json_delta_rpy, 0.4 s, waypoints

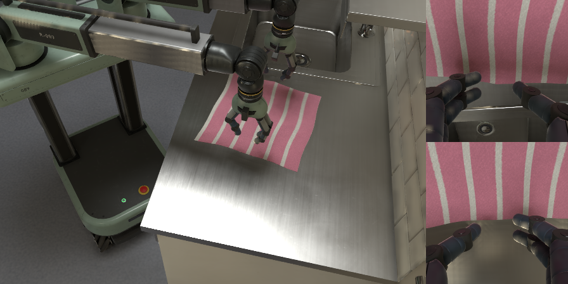R 618 251 983, 5 4 -100, 80 60 6, 40, tips 0 -29 146, 12 28 146, -12 28 146. L 464 462 981, 1 0 -100, -80 -60 -1, 39, tips 0 29 145, 12 -28 146, -12 -28 146. Camera 1126 -200 1836, -50 33 -80, 54 84 2

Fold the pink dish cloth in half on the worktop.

{"right": {"position": {"x": 4.4, "y": 6.0, "z": -55.9}, "rotation": {"roll": 0.5, "pitch": -1.0, "yaw": 0.0}, "thumb": {"thumb_x": 0.0, "thumb_y": 0.2, "thumb_z": 0.5}, "index": {"index_x": 0.0, "index_y": 0.3, "index_z": 0.1}, "middle": {"middle_x": 0.0, "middle_y": 0.3, "middle_z": 0.1}}, "left": {"position": {"x": 4.1, "y": 5.8, "z": -55.8}, "rotation": {"roll": -0.1, "pitch": 0.1, "yaw": 0.0}, "thumb": {"thumb_x": 0.0, "thumb_y": 0.3, "thumb_z": 0.1}, "index": {"index_x": 0.0, "index_y": 0.1, "index_z": 0.5}, "middle": {"middle_x": 0.0, "middle_y": 0.1, "middle_z": 0.5}}}
